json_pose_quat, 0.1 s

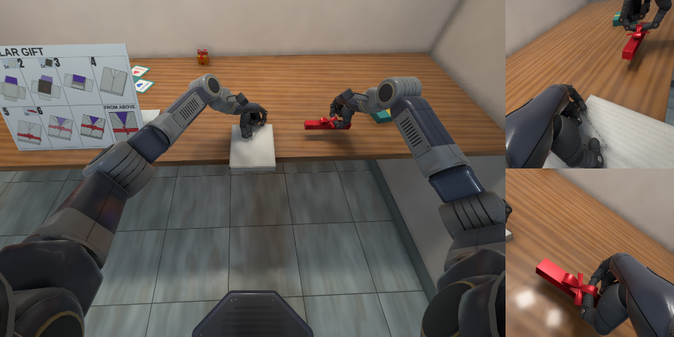R 658 -269 55, 2 17 -98, 99 13 4, 2, tips 18 34 106, 18 57 108, 6 44 66, -10 41 57, -22 41 52. L 657 -18 16, -24 -29 -93, -77 64 0, 31, tips 15 -15 108, 16 -79 108, 6 -44 74, -10 -41 66, -21 -39 60. Base. Head 0 54. Camera 106 -1 558, 59 0 -81, 0 -100 0
{"right": {"position": [0.658, -0.269, 0.055], "rotation": [0.049, -0.656, -0.750, -0.073], "gripper": 0.002, "thumb": [0.018, 0.034, 0.106], "index": [0.018, 0.057, 0.108], "middle": [0.006, 0.044, 0.066], "ring": [-0.010, 0.041, 0.057], "little": [-0.022, 0.041, 0.052]}, "left": {"position": [0.657, -0.018, 0.016], "rotation": [0.173, 0.418, -0.888, 0.082], "gripper": 0.031, "thumb": [0.015, -0.015, 0.108], "index": [0.016, -0.079, 0.108], "middle": [0.006, -0.044, 0.074], "ring": [-0.010, -0.041, 0.066], "little": [-0.021, -0.039, 0.060]}, "base": [0.000, 0.000, 0.000], "head": [-0.003, 0.940]}

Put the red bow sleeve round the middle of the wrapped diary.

{"right": {"position": [0.622, -0.236, 0.063], "rotation": [0.033, -0.660, -0.745, -0.087], "gripper": 0.000, "thumb": [0.019, 0.043, 0.102], "index": [0.021, 0.046, 0.102], "middle": [0.006, 0.044, 0.064], "little": [-0.021, 0.041, 0.051]}, "left": {"position": [0.656, -0.018, 0.010], "rotation": [0.174, 0.418, -0.888, 0.083], "gripper": 0.030, "thumb": [0.014, -0.016, 0.109], "index": [0.016, -0.078, 0.108], "middle": [0.006, -0.044, 0.073], "little": [-0.022, -0.039, 0.060]}}
